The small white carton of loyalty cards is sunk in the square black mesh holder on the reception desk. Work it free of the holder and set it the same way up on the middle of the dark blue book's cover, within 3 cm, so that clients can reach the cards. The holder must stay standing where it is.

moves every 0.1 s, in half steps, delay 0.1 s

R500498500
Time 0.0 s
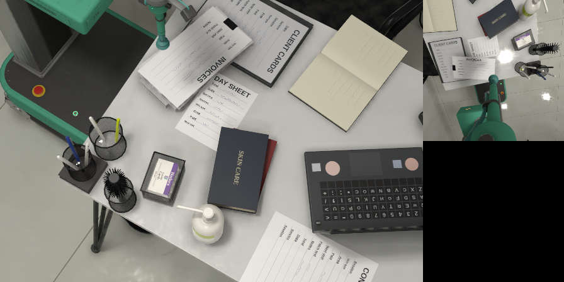C569 R478844443500600500447500415040e417751515

R498498489
R498500473
R497502447
R497504423
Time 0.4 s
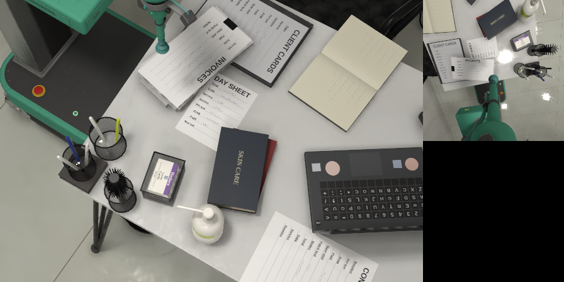C569 R478844437500600500447500415040e419751511

R496510406
R496514398
R495522396
R496532398
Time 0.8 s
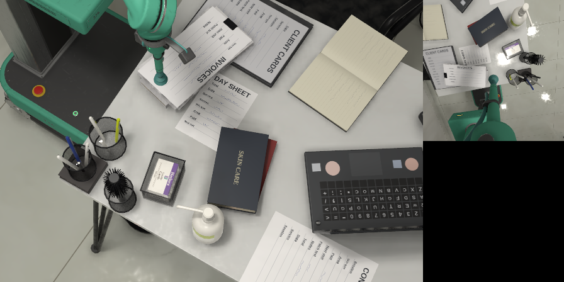C569 R477847415500600501447501415040e427757495

R497542402
R497552408
R495564417
R496576427
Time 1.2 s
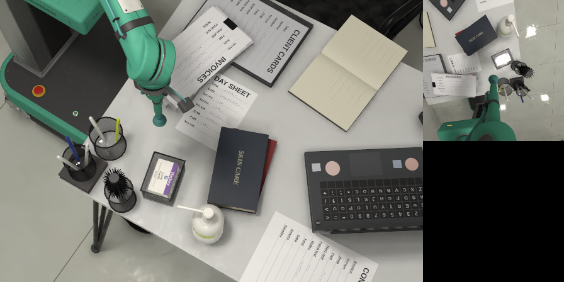C569 R477859395500600501447501415040e433766478

R497586442
R498594454
R500594469
R499592480
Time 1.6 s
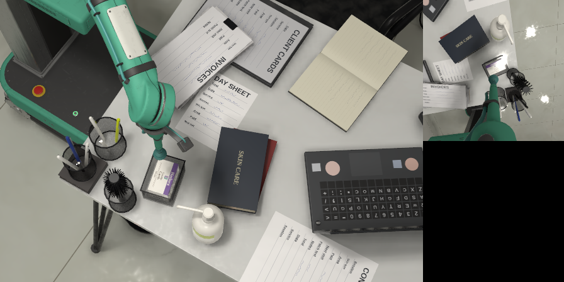C569 R476880384500600501447501415040e436776466

R499576490
R497554497
R500526500
R498508501
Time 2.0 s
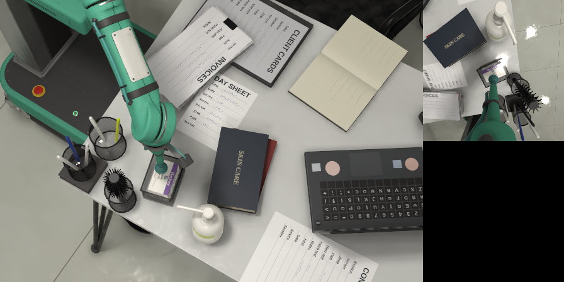C569 R476893382500600501447500415040e438781463

hold
hold
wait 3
R500496503
R500494503
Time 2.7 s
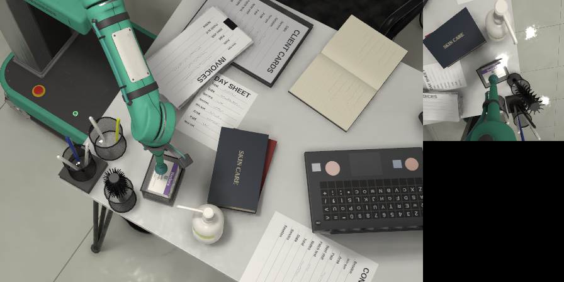C569 R476893382500600500447500415040e438781463

hold
hold
R498500501
R500510500
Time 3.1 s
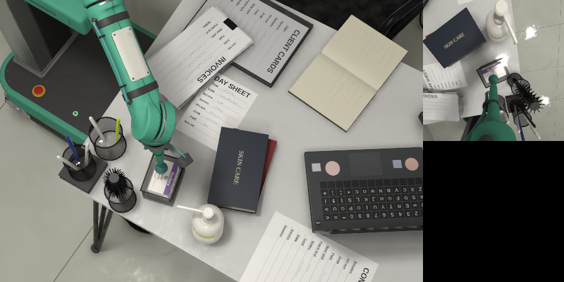C569 R476892382500600500447500415040e437780463

R502524499500500500460
R502540499
R500548497
R500546500
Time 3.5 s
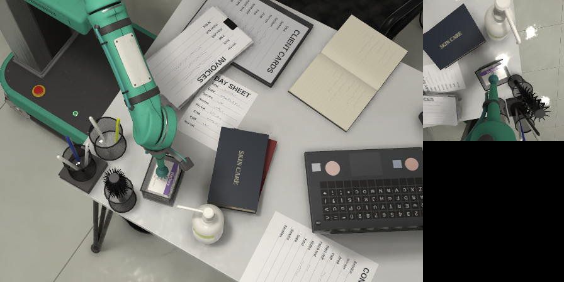C569 R477901382500600500447500415000e439784461

R500536500
R500524500
R498516501
R498506501
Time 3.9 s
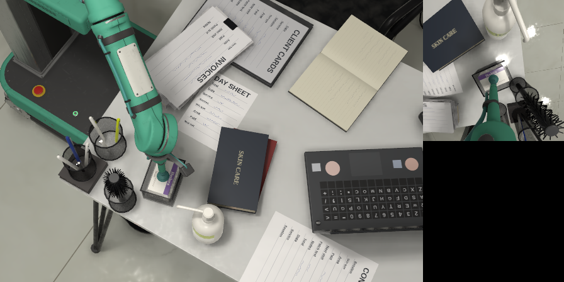C569 R477907382500600500447500415000e440787459

hold
hold
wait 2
R502502499
R502504496
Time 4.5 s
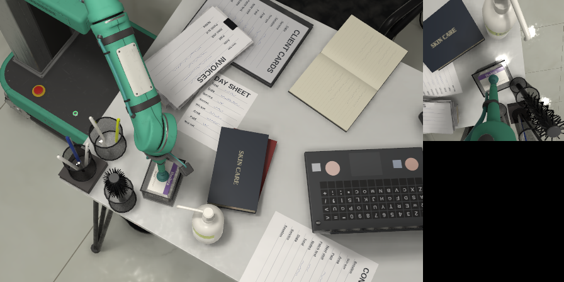C569 R476907382500600500447500415000e440787459

hold
hold
hold
R502492499
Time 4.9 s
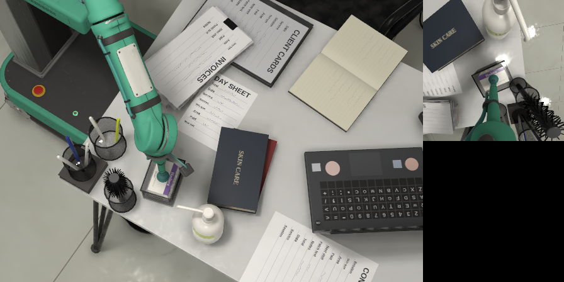C569 R477907382500600500447500415000e440787459

R502480499
R500456497
R499438498
R500420500
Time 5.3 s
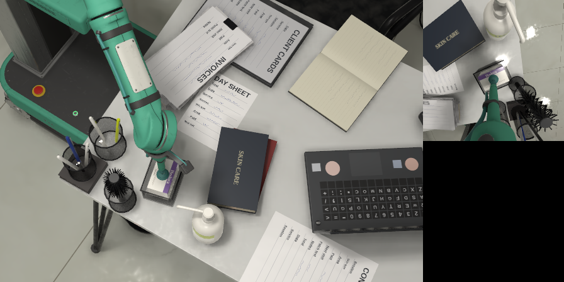C569 R477899382500600500447500415000e439783461

R502416499
R502430499
R500456500
R502478499
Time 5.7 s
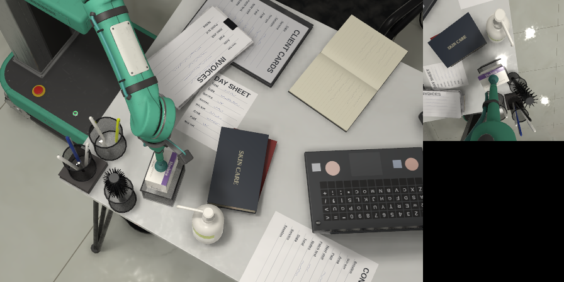C569 R477884382500600500447500415000e437778464

hold
hold
hold
R517498501
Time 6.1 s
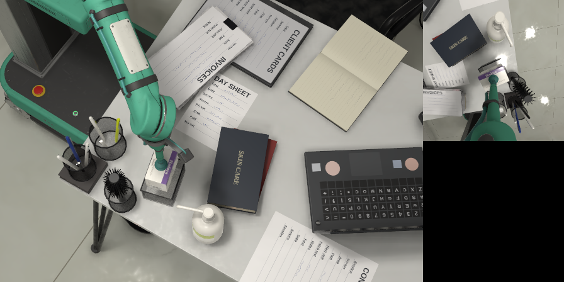C569 R477884382500600500447500415000e437779464

R536498506
R563500509
R587500512
R600500515
